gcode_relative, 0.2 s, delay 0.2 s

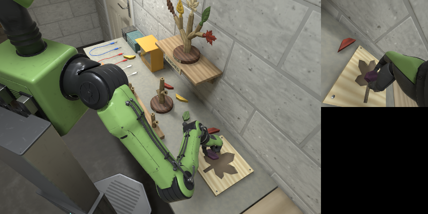R 309 -488 93, -18 -17 -97, 69 -73 0, 20, tips 15 22 124, 15 70 125, 6 45 63, -10 43 55. Base. Camera -216 -450 986, 59 25 -77, 40 -92 0

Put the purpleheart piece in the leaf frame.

G91 G1 X0.7 Y0.4 Z-20.5 A0.0 B0.0 C0.0 S5.2
